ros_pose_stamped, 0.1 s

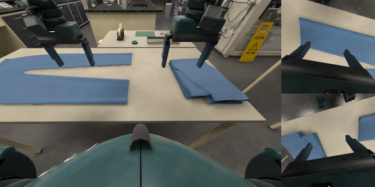R 393 -137 206, 0 0 -100, 0 100 0, 110. L 430 243 187, 0 0 -100, 0 100 0, 110. Base. Head 0 48. Camera 108 0 371, 67 0 -74, 0 -100 0
right_pose: {position: {x: 0.3931, y: -0.1375, z: 0.2061}, orientation: {x: 0.000, y: 1.000, z: 0.000, w: 0.000}}
right_gripper: {position: 0.1100}
left_pose: {position: {x: 0.4298, y: 0.2430, z: 0.1870}, orientation: {x: 0.000, y: 1.000, z: 0.000, w: 0.000}}
left_gripper: {position: 0.1100}
base: {forward: 0.0000, left: 0.0000, turn_left: 0.000}
head: {pan: 0.001, tilt: 0.838}

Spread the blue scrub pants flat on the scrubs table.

right_pose: {position: {x: 0.3930, y: -0.1380, z: 0.2058}, orientation: {x: 0.000, y: 1.000, z: 0.000, w: 0.000}}
left_pose: {position: {x: 0.4297, y: 0.2427, z: 0.1873}, orientation: {x: 0.000, y: 1.000, z: 0.000, w: 0.000}}
base: {forward: 0.0106, left: 0.0356, turn_left: 0.000}
